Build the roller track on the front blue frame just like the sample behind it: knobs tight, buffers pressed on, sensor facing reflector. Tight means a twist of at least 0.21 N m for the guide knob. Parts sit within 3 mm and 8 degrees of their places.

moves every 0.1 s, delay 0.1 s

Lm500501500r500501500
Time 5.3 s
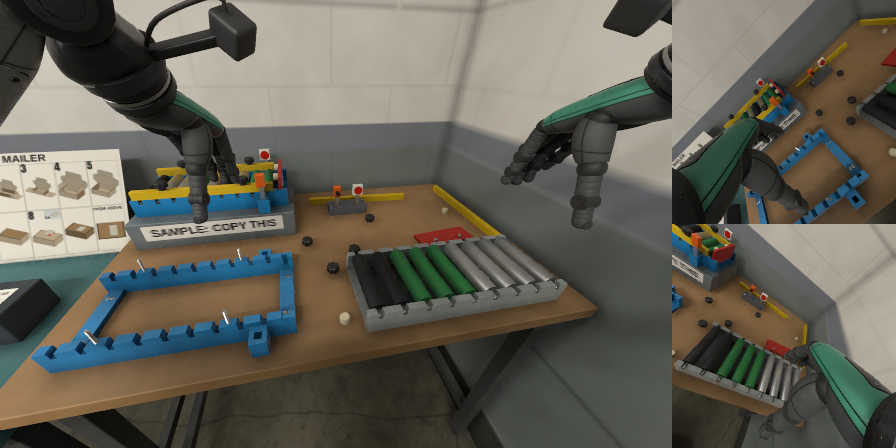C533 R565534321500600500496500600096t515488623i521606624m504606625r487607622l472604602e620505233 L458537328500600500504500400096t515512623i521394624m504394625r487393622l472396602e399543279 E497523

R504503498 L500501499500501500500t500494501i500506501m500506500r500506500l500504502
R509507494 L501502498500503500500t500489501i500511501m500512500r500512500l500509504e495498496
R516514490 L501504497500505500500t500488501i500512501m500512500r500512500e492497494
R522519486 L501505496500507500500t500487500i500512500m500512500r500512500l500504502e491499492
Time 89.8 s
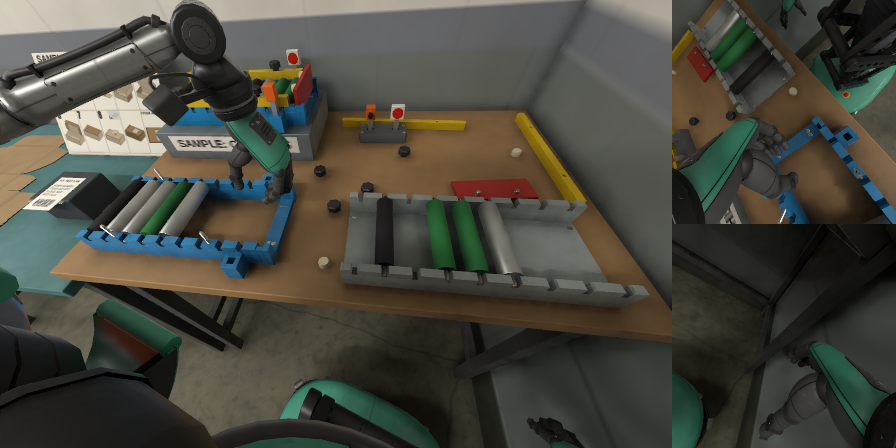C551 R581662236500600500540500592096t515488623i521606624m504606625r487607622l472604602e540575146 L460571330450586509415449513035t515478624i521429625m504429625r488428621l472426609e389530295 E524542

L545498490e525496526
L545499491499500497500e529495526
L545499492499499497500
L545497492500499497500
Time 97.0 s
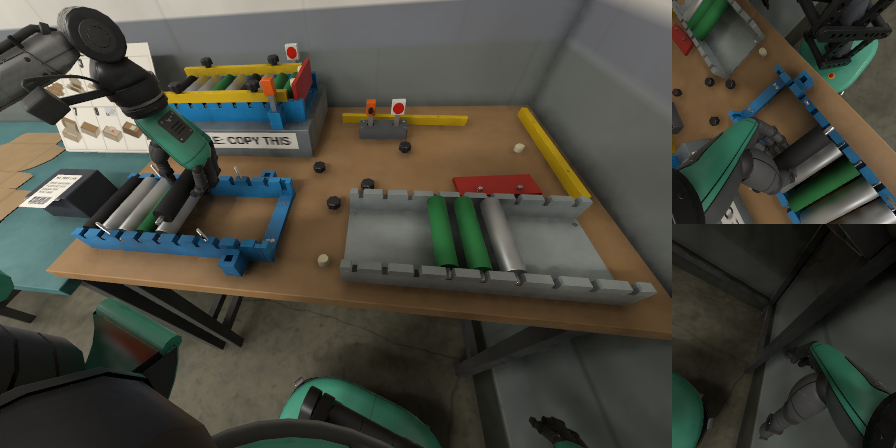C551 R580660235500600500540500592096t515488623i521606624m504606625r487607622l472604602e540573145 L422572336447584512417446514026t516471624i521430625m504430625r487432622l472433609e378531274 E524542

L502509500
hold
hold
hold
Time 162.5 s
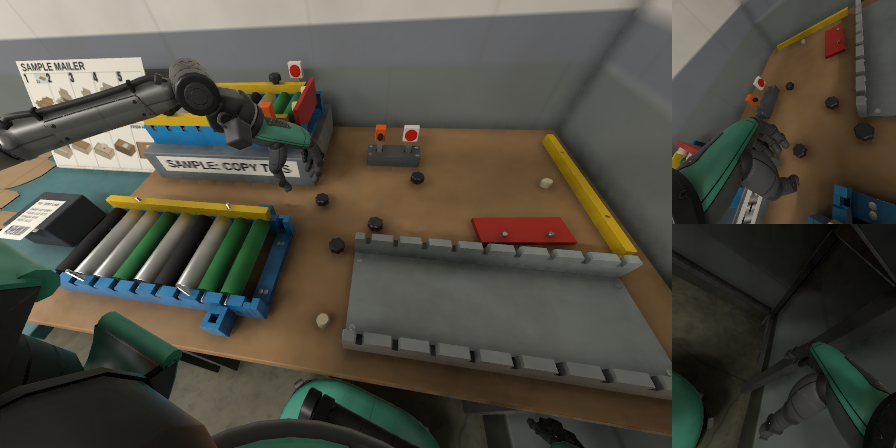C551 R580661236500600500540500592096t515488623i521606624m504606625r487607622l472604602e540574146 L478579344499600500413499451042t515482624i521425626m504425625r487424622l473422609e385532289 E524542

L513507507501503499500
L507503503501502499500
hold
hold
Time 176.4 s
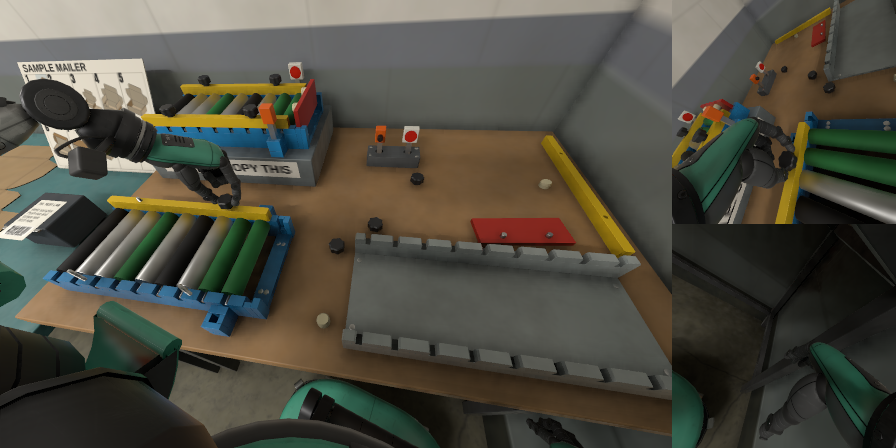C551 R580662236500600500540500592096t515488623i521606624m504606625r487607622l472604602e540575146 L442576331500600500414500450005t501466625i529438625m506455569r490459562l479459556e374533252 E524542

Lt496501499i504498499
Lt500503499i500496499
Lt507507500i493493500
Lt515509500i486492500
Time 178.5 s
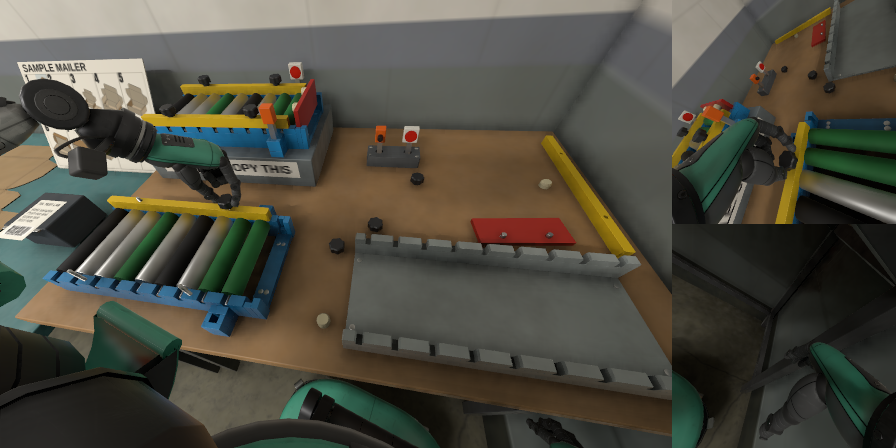C551 R581662236500600500540500592096t515488623i521606624m504606625r487607622l472604602e540575146 L442576331500600500414500450004t499466625i531438625m506455569r490459562l479459556e374533251 E524542

Lt504506500i496493500
Lt512508500i488491500
Lt517508500i484493500
Lt514504499i487498499
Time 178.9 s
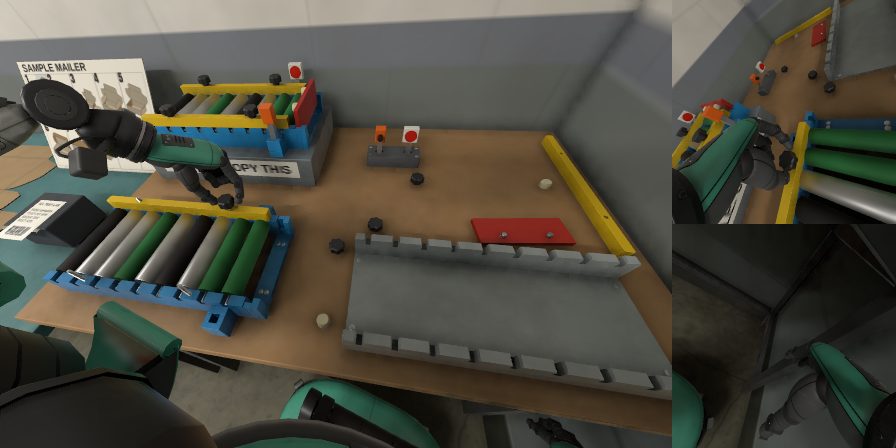C551 R581662236500600500540500592096t515488623i521606624m504606625r487607622l472604602e540575146 L442576331500600500414500450015t506472625i524430625m506455569r490459562l479459556e374533251 E524542

Lt508497499i494504499
Lt503491498i499510499
Lt501487498i501512499
Lt498489498i501512498
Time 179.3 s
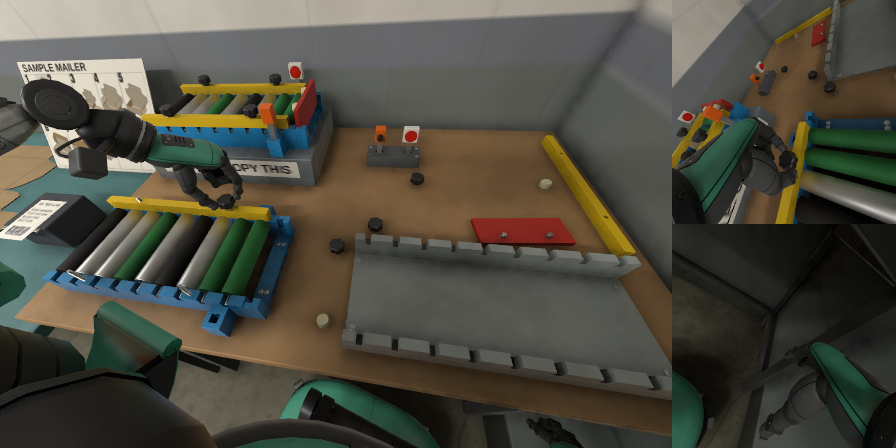C551 R581662236500600500540500592096t515488623i521606624m504606625r487607622l472604602e540575146 L442576331500600500414500450014t516472624i515431625m506455569r490459562l479459556e374533251 E524542

Lt497489498i502511498
Lt497489497i504511497
Lt496488497i505512497
Lt495487498i506513497
Lt495486498i505513497
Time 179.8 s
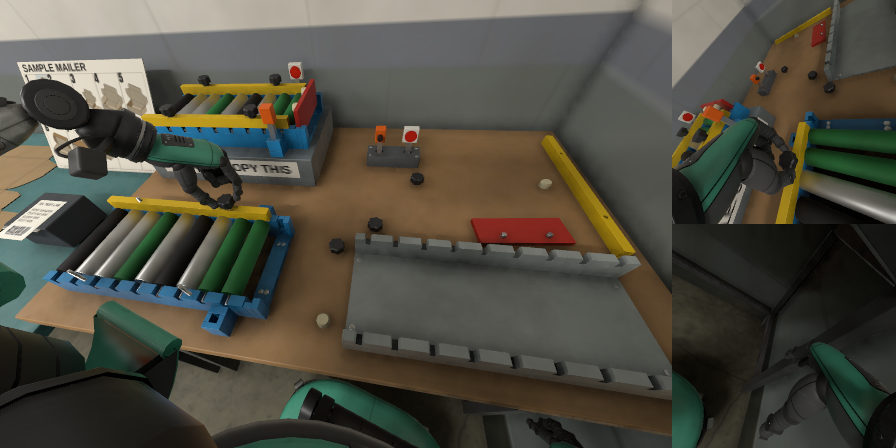C551 R580662236500600500540500592096t515488623i521606624m504606625r487607622l472604602e540575146 L442576331500600500414500450013t513471624i518432625m506455569r490459562l479459556e374533251 E524542

Lt496484498i504514497
Lt498484498i502514497
Lt500485498i500514497
Lt497497499i503503499
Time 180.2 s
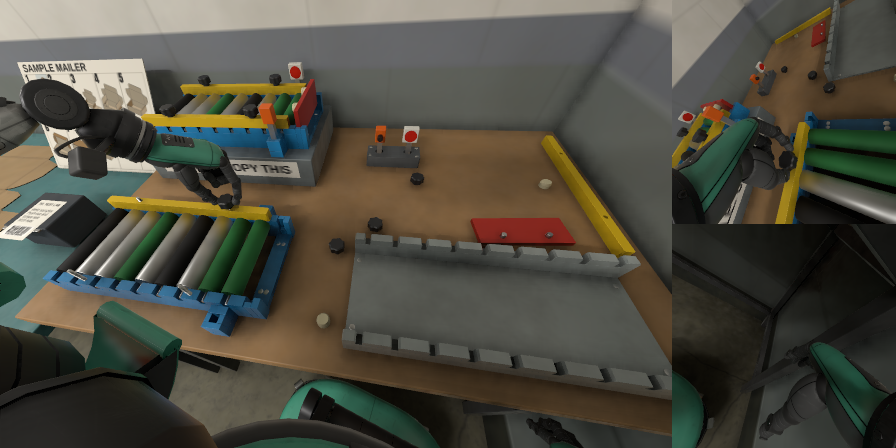C551 R580662236500600500540500592096t515488623i521606624m504606625r487607622l472604602e540575146 L442576331500600500414500450007t503467625i528436626m506455569r490459562l479459556e374533252 E524542

Lt496500500i504499500
Lt496502500
Lt501504500i498495500
Lt509508500i491492500
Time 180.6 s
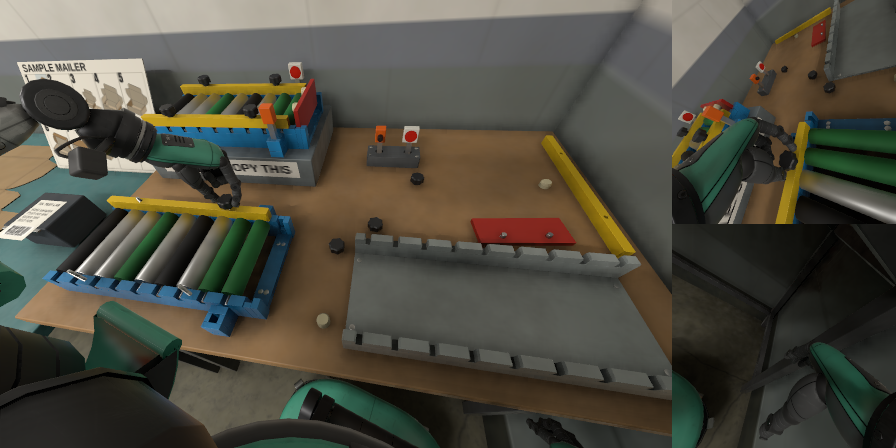C551 R580662236500600500540500592096t515488623i521606624m504606625r487607622l472604602e540575146 L442576331500600500414500450006t497466625i532437625m506455569r490459562l479459556e374533251 E524542

Lt516509500i485492500
Lt516507500i485495500
Lt510500499i491501499
Lt504492498i497508498
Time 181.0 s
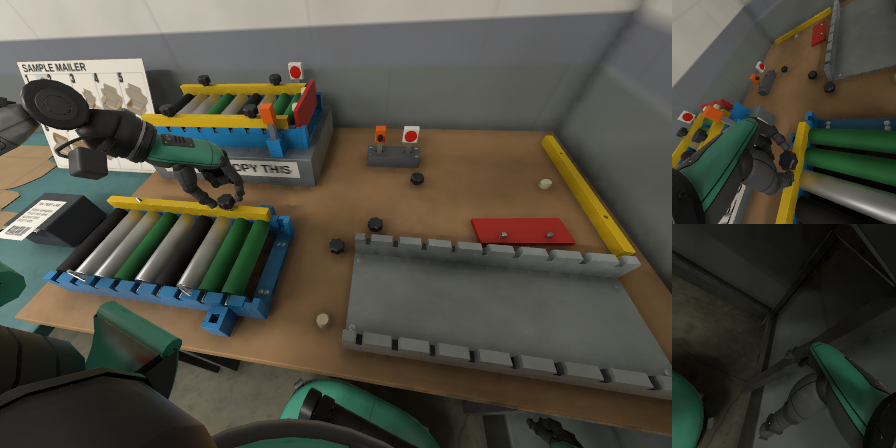C551 R580662236500600500540500592096t515488623i521606624m504606625r487607622l472604602e540575146 L442576331500600500414500450018t512475625i518428626m506455569r490459562l479459556e374533252 E524542

Lt501487498i501512498
Lt499488498i502512498
Lt498489498
Lt497489497i503511497
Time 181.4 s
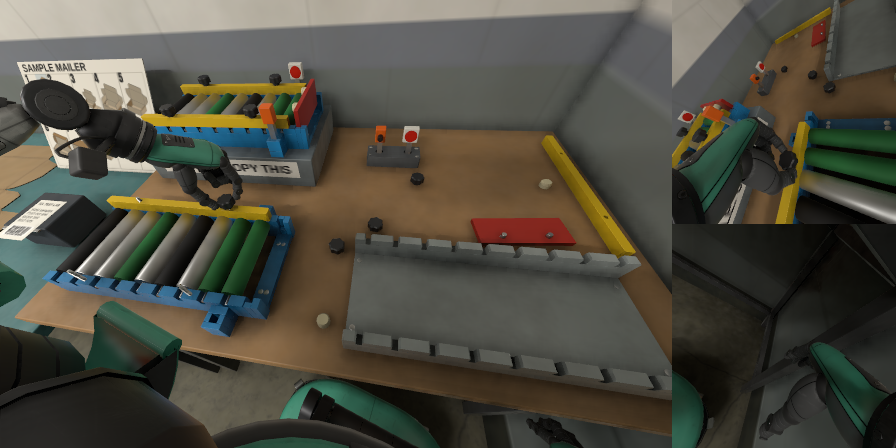C551 R581662236500600500540500592096t515488623i521606624m504606625r487607622l472604602e540575146 L442576331500600500414500450013t516472625i515432625m507455569r490459562l479459556e374533251 E524542

Lt496488497i504512497
Lt495487497i505512497
Lt495486497i505513497
Lt496485498i505514497
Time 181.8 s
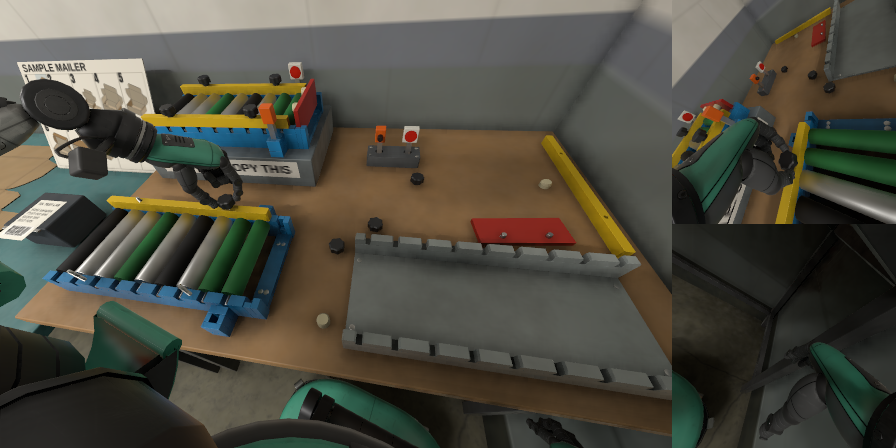C551 R580662236500600500540500592096t515488623i521606624m504606625r487607622l472604602e540575146 L442576331500600500414500450012t511471624i519432625m506455569r490459562l479459556e374533251 E524542

Lt498485498i504514497
Lt500485498i502514497
Lt496496500i503504500
Lt496499500i503500500
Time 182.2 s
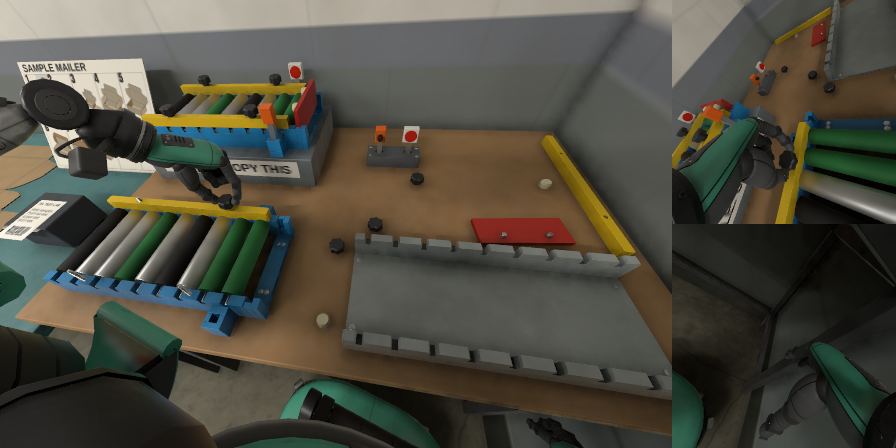C551 R580662236500600500540500592096t515488623i521606624m504606625r487607622l472604602e540575146 L442576331500600500414500450005t502466624i529437625m506455569r490459562l479459556e374533251 E524542

Lt495501500i503498500
Lt499503500i501497500
Lt506507500i495493500
L500500500t514508500i487492500
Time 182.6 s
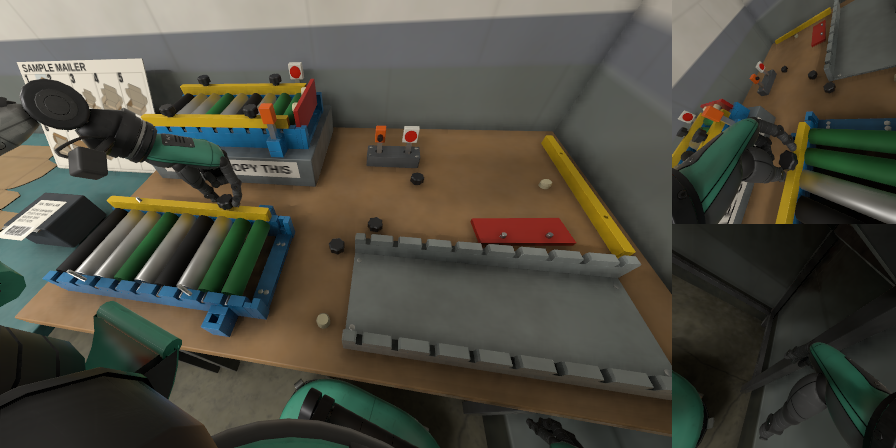C551 R580662236500600500540500592096t515488623i521606624m504606625r487607622l472604602e540575146 L442576331500600500414500450006t497467624i532436625m506455569r490459562l479459556e374533251 E524542

Lt517507500i484493500
Lt513503499i488499499
Lt507496499i495505499
Lt502490498i500511498
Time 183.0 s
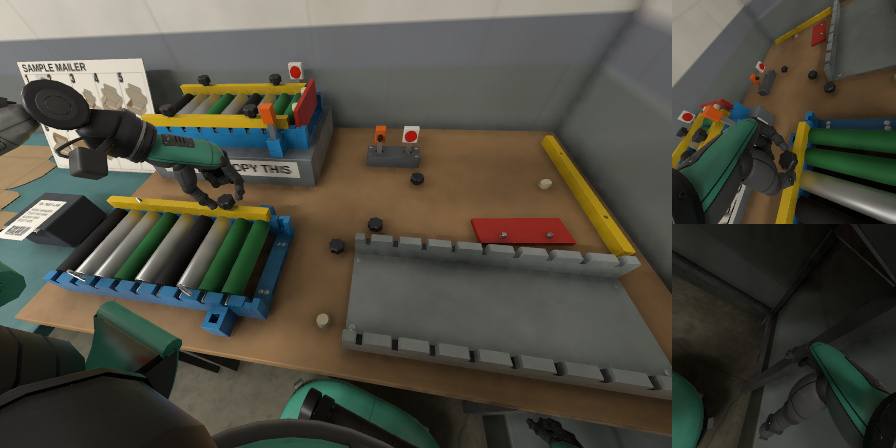C551 R580662236500600500540500592096t515488623i521606624m504606625r487607622l472604602e540575146 L442576331500600500414500450018t514474625i516428625m506455569r490459562l479459556e374533252 E524542

Lt500487498i501512498
Lt498489498i502511498
Lt497489498
Lt496489497i504511497
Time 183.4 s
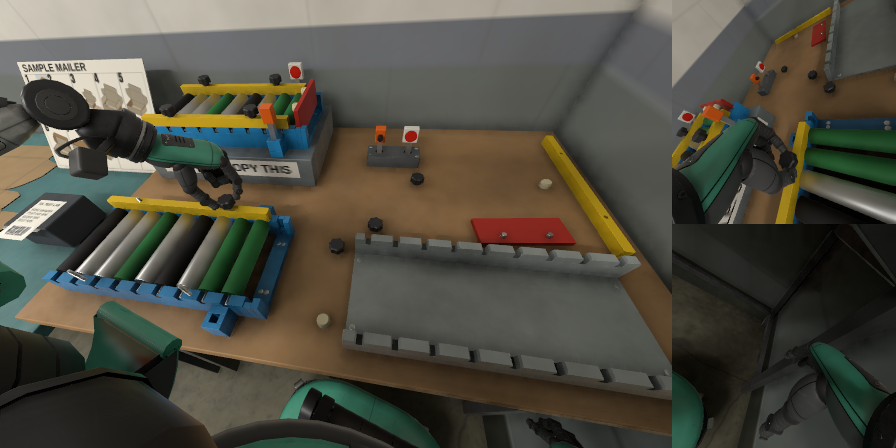C551 R581662236500600500540500592096t515488623i521606624m504606625r487607622l472604602e540575146 L442576331500600500414500450013t515471625i515432625m506455569r490459562l479459556e374533252 E524542

Lt495488497i505512497
Lt495487497i506513497
Lt495486498i505513498
Lt497485498i504514497
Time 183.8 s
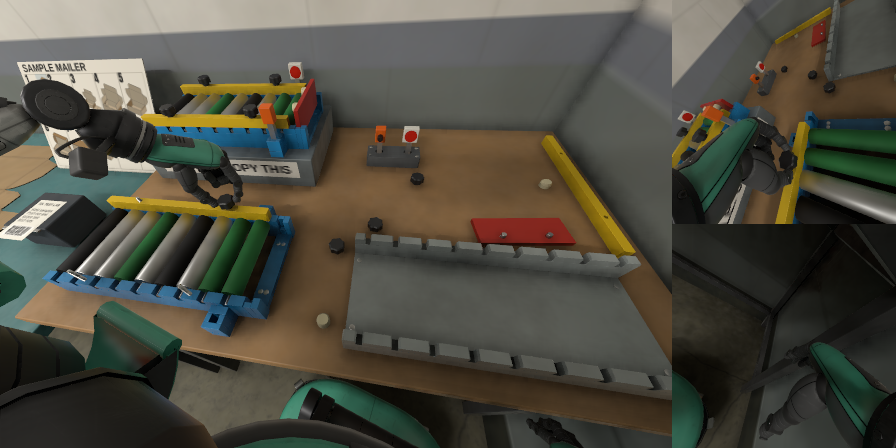C551 R580662236500600500540500592096t515488623i521606624m504606625r487607622l472604602e540575146 L442576331500600500414500450011t508470624i522433625m506455569r490459562l479459556e374533252 E524542

Lt499485498i502514497
Lt501485498
Lt496497500i502502500
Lt495501500i504499500
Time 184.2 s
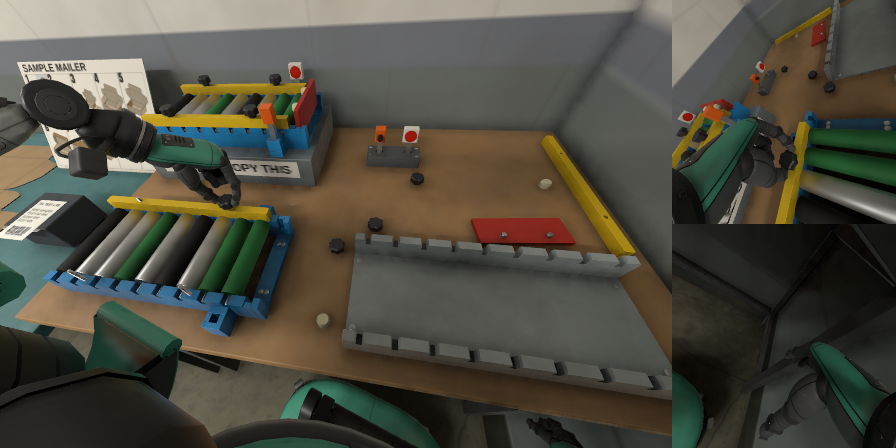C551 R581662236500600500540500592096t515488623i521606624m504606625r487607622l472604602e540575146 L442576331500600500414500450004t501465624i530438625m506455569r490459562l479459556e374533252 E524542

Lt497502500i503497500
Lt503505500i498494500
Lt511508500i490492500
Lt516508500i484493500
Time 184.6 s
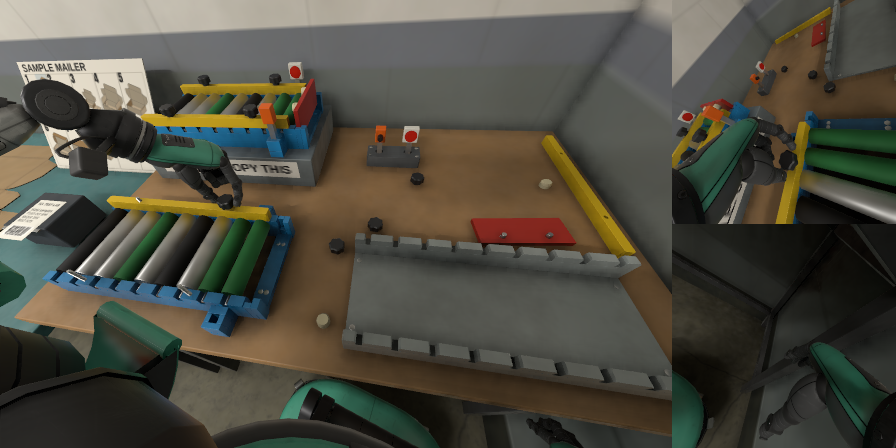C551 R581662236500600500540500592096t515488623i521606624m504606625r487607622l472604602e540575146 L442576331500600500414500450009t500468625i531434625m506455569r490459562l479459556e374533251 E524542

Lt515505499i486497499
Lt509499499i492502499
Lt504492499i498508499
Lt501488498i501512499
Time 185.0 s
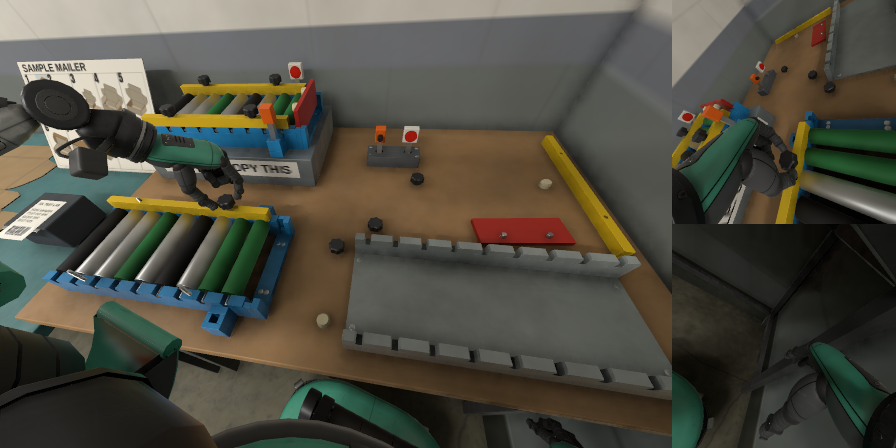C551 R580662236500600500540500592096t515488623i521606624m504606625r487607622l472604602e540575146 L442576331500600500414500450016t516473624i515430625m506455569r490459562l479459556e374533252 E524542

Lt498489498i501512498
Li502511498
Lt497489497i503511497
Lt496488497i505511497
Lt495487498i506512497
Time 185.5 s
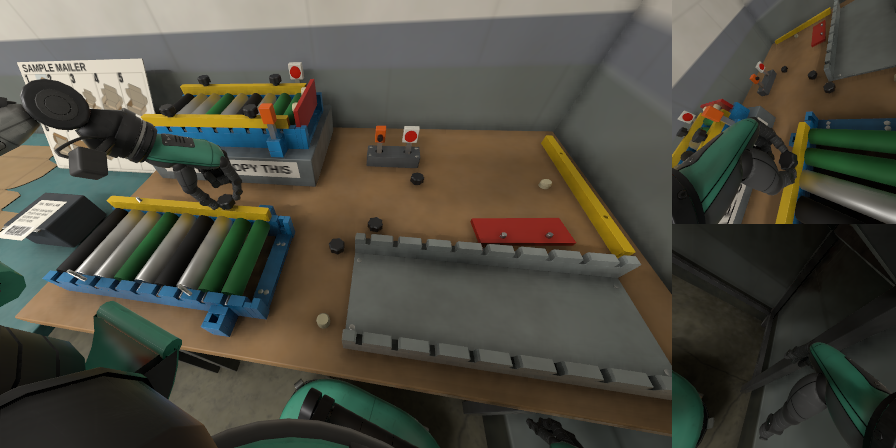C551 R580662236500600500540500592096t515488623i521606624m504606625r487607622l472604602e540575146 L442576331500600500414500450013t515472624i516432625m506455569r490459562l479459556e374533252 E524542

Lt494486498i505513497
Lt496485498i504514497
Lt498484498i502514497
Lt500485498i501514497
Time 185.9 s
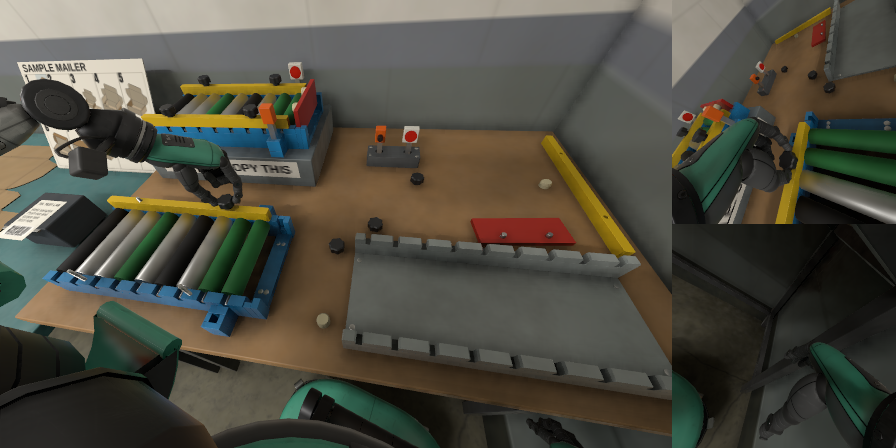C551 R580662236500600500540500592096t515488623i521606624m504606625r487607622l472604602e540575146 L442576331500600500414500450009t505469625i525434625m506455569r490459562l479459556e374533252 E524542

Lt496496500i503503500
Lt496499500i504500500
Lt496501499i503498499
Lt500503499i500496499
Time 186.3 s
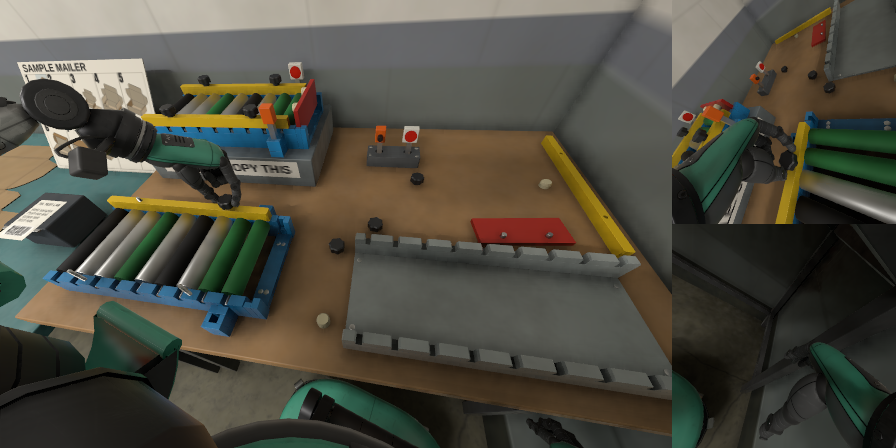C551 R580662236500600500540500592096t515488623i521606624m504606625r487607622l472604602e540575146 L442576331500600500414500450005t499466625i531437626m506455569r490459562l479459556e374533252 E524542

Lt508507500i493493500
Lt515509500i486492500
Lt517507500i484494500
Lt511502500i489500500
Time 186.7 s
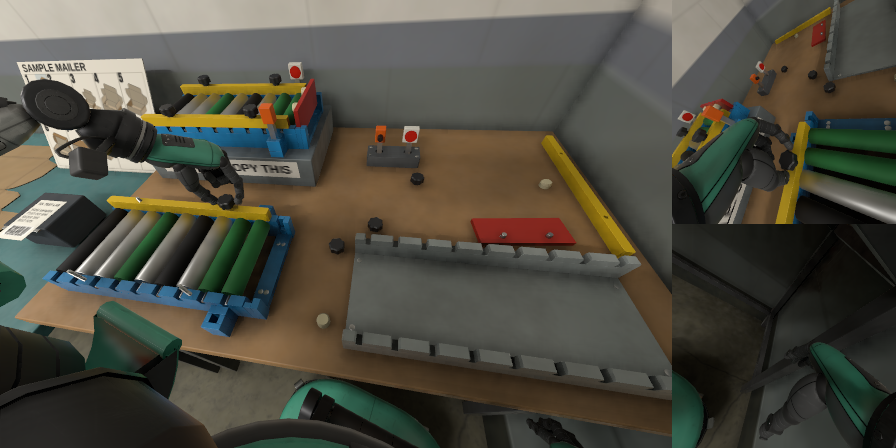C551 R581662236500600500540500592096t515488623i521606624m504606625r487607622l472604602e540575146 L442576331500600500414500450014t505472625i525430625m506455569r490459562l479459556e374533252 E524542

Lt505495499i496506499
Lt502489498i501512498
Lt501487497i502512498
Lt498489498i502511498
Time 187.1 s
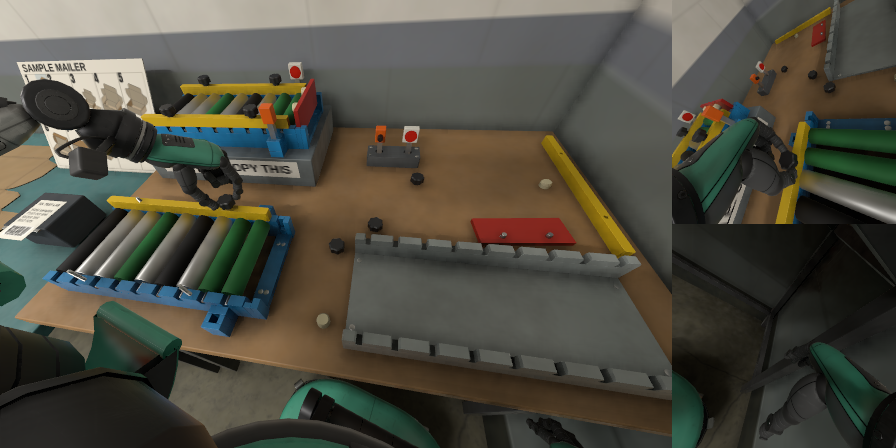C551 R581662236500600500540500592096t515488623i521606624m504606625r487607622l472604602e540575146 L442576331500600500414500450013t516472624i515432625m506455569r490459562l479459556e374533252 E524542

Lt497489498
Lt496489497i504511497
Lt495488497i505512497
Lt495486497i506513497
Lt495485498i505513497
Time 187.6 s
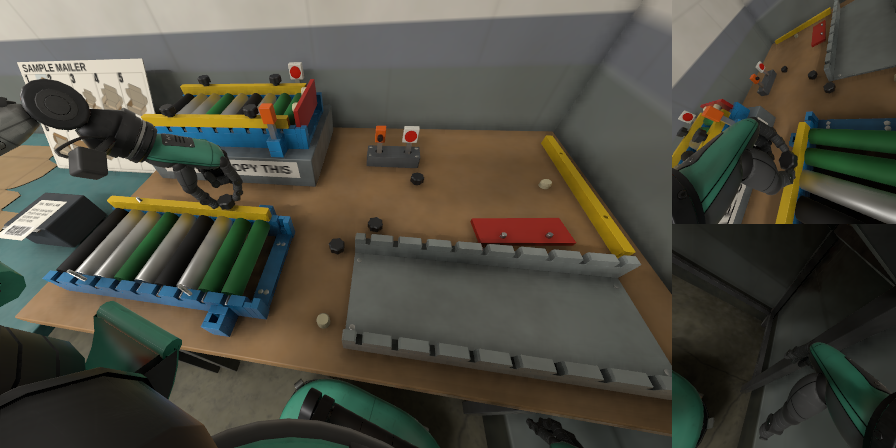C551 R580662236500600500540500592096t515488623i521606624m504606625r487607622l472604602e540575146 L442576331500600500414500450013t512471624i519432625m506455569r490459562l479459556e374533252 E524542

Lt497485498i504514497
Lt499485498i502514497
Lt501486498i499513497
Lt496499500i503501500
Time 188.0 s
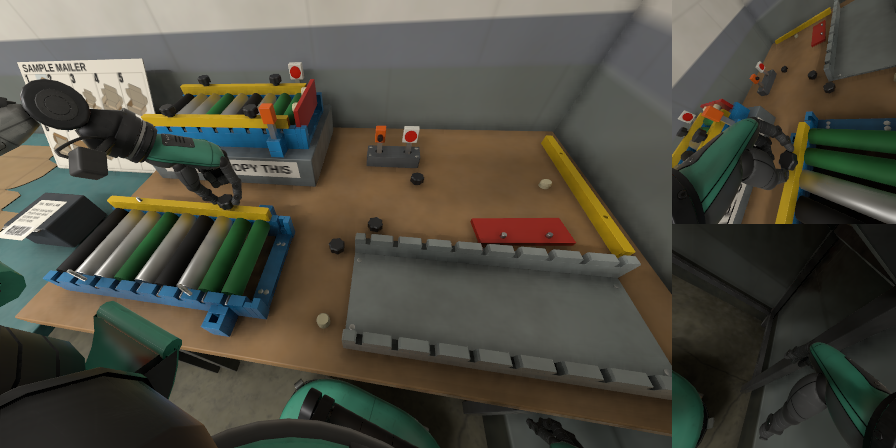C551 R580662236500600500540500592096t515488623i521606624m504606625r487607622l472604602e540575146 L442576331500600500414500450005t502466624i528437625m506455569r490459562l479459556e374533252 E524542

Lt495502500i504498500
Lt498504500i502497500
Lt504506500i496494500
Lt512508500i488492500
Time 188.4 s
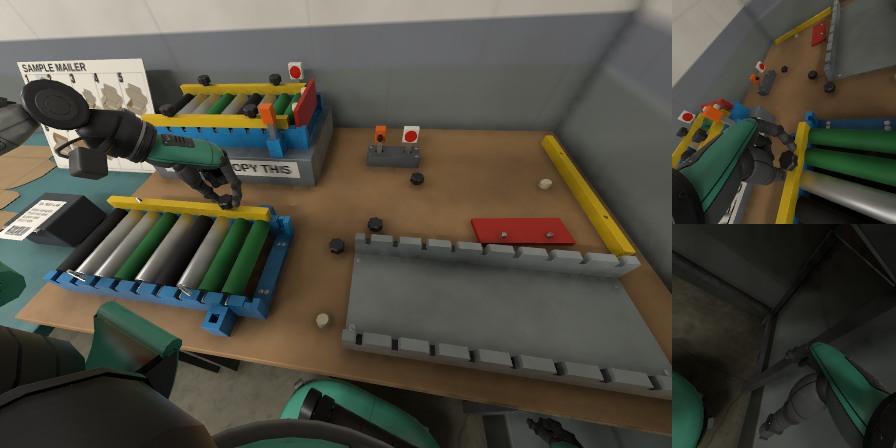C551 R580662236500600500540500592096t515488623i521606624m504606625r487607622l472604602e540575146 L442576331500600500414500450006t497467624i532436625m506455569r490459562l479459556e374533252 E524542

Lt517508500i484493500
Lt514504500i487497500
Lt508497499i494504499
Lt503490498i499510498
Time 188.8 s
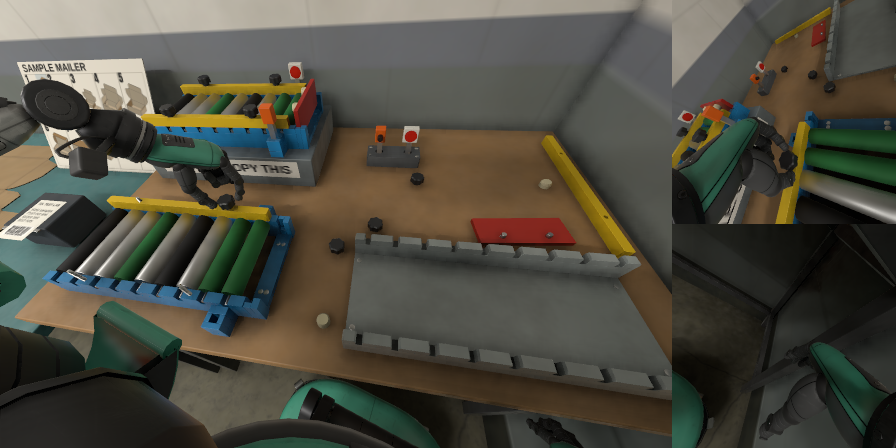C551 R580662236500600500540500592096t515488623i521606624m504606625r487607622l472604602e540575146 L442576331500600500414500450018t514475624i516428625m506455569r490459562l479459556e374533252 E524542

Lt501487498i501513498
Lt498489498i502512498
Lt497489498
Lt497489497i504511497
